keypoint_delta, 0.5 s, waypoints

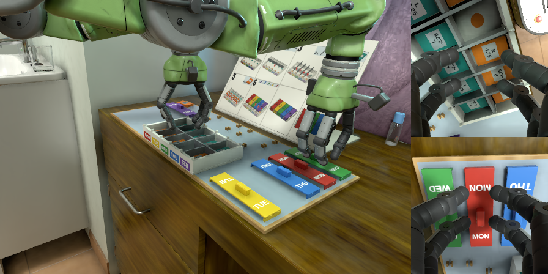R 236 240 512, 0 100 0, -80 0 -60, 20, tips 18 -18 147, 18 18 147, -18 18 146, -18 -18 146. L -39 229 632, 0 100 0, -98 0 -22, 42, tips 18 29 147, 18 -29 147, -18 -29 146, -18 28 147. Base. Camera 309, 2 39 92, 100 -4 0

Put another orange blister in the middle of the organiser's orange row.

R500500499496501498503501503t500501500i500500500m500500500r500500500 L496496498519500554481500446t500499500i500500500m500500500r500500500 B501500501
